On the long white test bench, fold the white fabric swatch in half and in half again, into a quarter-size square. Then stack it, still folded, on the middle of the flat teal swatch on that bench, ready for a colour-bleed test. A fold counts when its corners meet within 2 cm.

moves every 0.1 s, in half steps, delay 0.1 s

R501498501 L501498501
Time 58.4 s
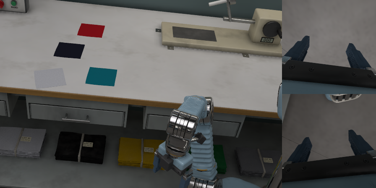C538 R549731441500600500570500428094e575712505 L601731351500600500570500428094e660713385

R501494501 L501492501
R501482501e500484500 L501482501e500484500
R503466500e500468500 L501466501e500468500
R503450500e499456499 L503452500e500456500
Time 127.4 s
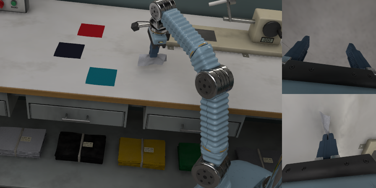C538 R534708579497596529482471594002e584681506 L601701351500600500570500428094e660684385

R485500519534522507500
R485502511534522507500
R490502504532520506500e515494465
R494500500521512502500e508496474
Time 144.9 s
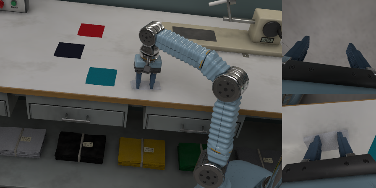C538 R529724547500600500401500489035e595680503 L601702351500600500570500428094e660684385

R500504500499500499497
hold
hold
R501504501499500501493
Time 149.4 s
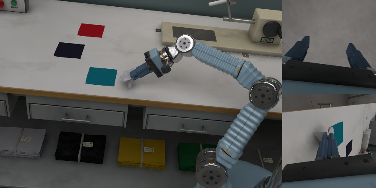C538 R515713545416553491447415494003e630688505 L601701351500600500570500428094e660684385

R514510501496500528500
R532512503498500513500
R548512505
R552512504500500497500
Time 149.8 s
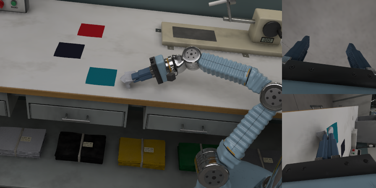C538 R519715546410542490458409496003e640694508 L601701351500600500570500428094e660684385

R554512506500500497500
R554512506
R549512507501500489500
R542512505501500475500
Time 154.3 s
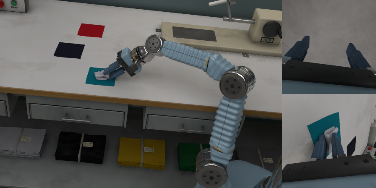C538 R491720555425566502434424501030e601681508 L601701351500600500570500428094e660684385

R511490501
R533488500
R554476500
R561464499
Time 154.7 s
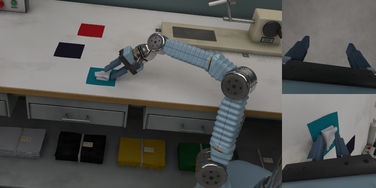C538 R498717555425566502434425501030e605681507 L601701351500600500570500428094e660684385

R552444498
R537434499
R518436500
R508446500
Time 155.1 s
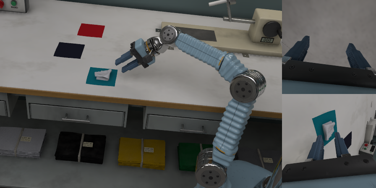C538 R504705555425566502434425501030e609681504 L601701351500600500570500428094e660684385

R503466500
hold
hold
hold
R488504514
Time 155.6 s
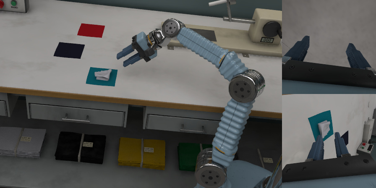C538 R504703555425566502434425501030e609681504 L601701351500600500570500428094e660684385

R474514528
R460526539
R455532540
R459534535
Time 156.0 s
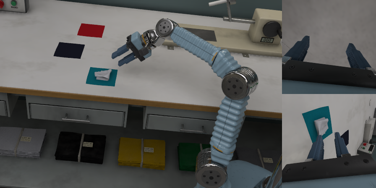C538 R496708562425566501434425501030e601681509 L601701351500600500570500428094e660684385

R465534527
R475528514
R485524508
R493518504
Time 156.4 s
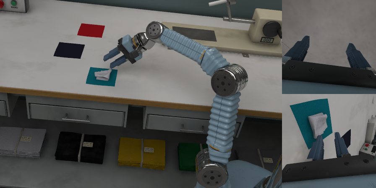C538 R491714565425566501434425501030e595682511 L601701351500600500570500428094e660684385

R494512503
R493508501
R492506500
R492504500
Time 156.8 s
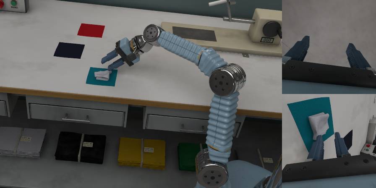C538 R489717565425566502434425501030e594682512 L601701351500600500570500428094e660684385

R490502501
R490502501
R490500501
hold
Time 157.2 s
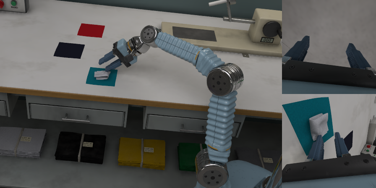C538 R487718565425566502434425501030e592682512 L601701351500600500570500428094e660684385

R500498500
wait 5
R503496500
hold
hold
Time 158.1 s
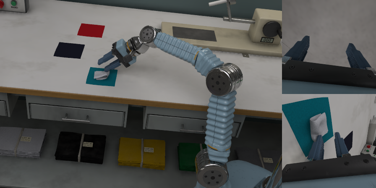C538 R487718565425566502434425501030e591682512 L601701351500600500570500428094e660684385

R503482497
R505468493
R502460482
R499462472
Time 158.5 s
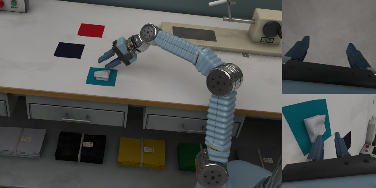C538 R487714564425566502434425501030e592682512 L601701351500600500570500428094e660684385

R496474466
R496486469
R498494480
hold
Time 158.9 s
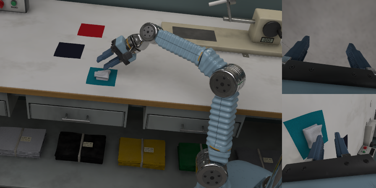C538 R486711558425566502434425501030e594682510 L601701351500600500570500428094e660684385

hold
hold
R507508493
R512520486
R515524487
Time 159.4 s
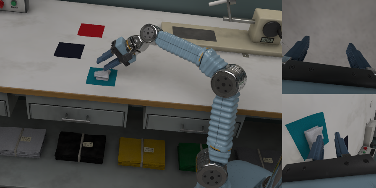C538 R487713557425566502434425501030e596682510 L601701351500600500570500428094e660684385

R513522491
R511518498
R510514499
R508510500
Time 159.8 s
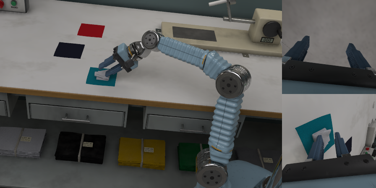C538 R489718555425566502434425501030e599682509 L601701351500600500570500428094e660684385

R508508500
R506506500
R506504500
R503502500
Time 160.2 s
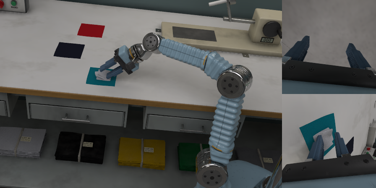C538 R489719555425566502434425501030e600682509 L601701351500600500570500428094e660684385

R503500500
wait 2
R503484500
R507466499
R516444497
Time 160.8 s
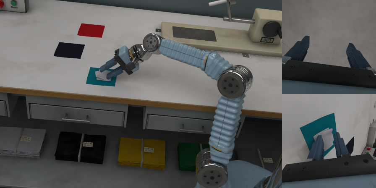C538 R490717555425566502434425501030e600681509 L601701351500600500570500428094e660684385

R526430493500500500540e509496483
R536428489
R543434488
R543446488
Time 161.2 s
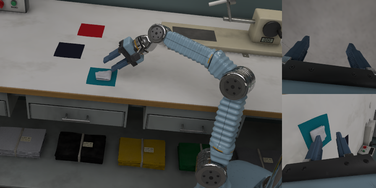C538 R496704553425566502434425501058e603681506 L601701351500600500570500428094e660684385

R536458489
R523474493
hold
hold
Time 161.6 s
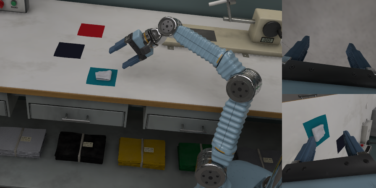C538 R501699552425566502434425501070e606681504 L601701351500600500570500428094e660684385

R501498501
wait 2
R516482499499500501524
R530464500
R543448499
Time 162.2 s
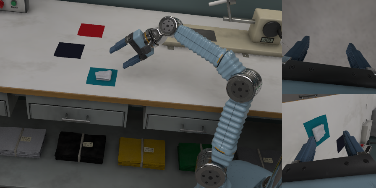C538 R502697552424566501434424502077e608681504 L601701351500600500570500428094e660684385

R545444499
R541448501
R534456502
R521474500
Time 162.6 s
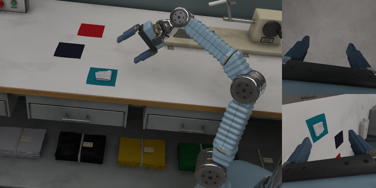C538 R511686552424565501435424502094e610681503 L601701351500600500570500428094e660684385

R508488500
hold
hold
hold
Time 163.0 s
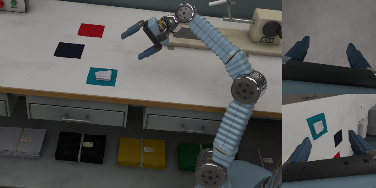C538 R512685552424565501435424502094e610681503 L601701351500600500570500428094e660684385

hold
hold
hold
hold
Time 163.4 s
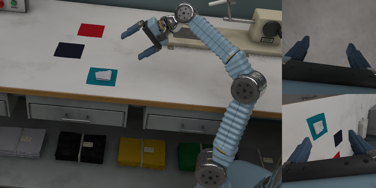C538 R512685552424565501435424502094e610681503 L601701351500600500570500428094e660684385

hold
hold
hold
hold
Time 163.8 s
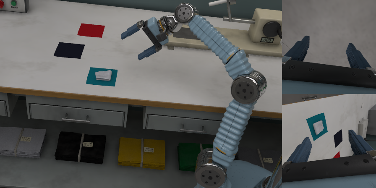C538 R512685552424565501435424502094e610681503 L601701351500600500570500428094e660684385

done
